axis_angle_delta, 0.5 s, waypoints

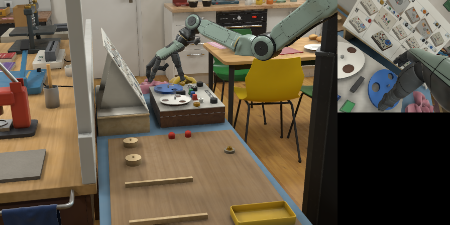R 48 -724 137, 2 -4 -100, 59 -81 4, 115, tips 22 -15 147, 31 127 148, 8 128 149, -13 51 93. Base. Camera 1725 138 656, -84 -43 -34, -45 89 -2

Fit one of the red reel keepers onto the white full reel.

position: 1.7 1.2 0.0; rotation: 0.02 -0.03 -1.00 0.5; gripper: 10.4; thumb: -0.2 1.3 0.1; index: 0.0 -0.9 0.1; middle: 0.0 -1.0 0.1; ring: 0.0 -0.2 -1.3
base: 0.0 0.0 0.0
